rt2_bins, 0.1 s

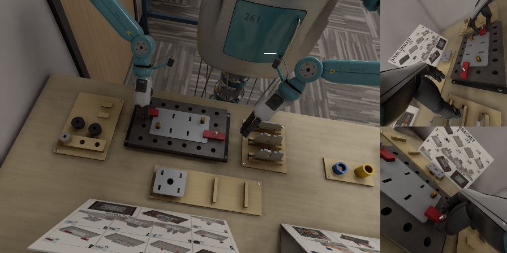R 309 -327 52, 2 4 -100, 100 -1 2, 21, tips 15 27 124, 21 62 126, 4 63 125. L 347 32 139, 0 0 -100, -76 65 0, 83, tips 15 2 125, 24 -96 125, 7 -96 125. Base. Camera 766 -187 800, -49 2 -87, -12 99 10

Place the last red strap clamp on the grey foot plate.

0 128 128 128 128 128 128 238 127 122 130 129 133 130 128 129 128 128 128 128 128 128 128 34 128 128 128 128 128 128 128 128 128 128 128 128
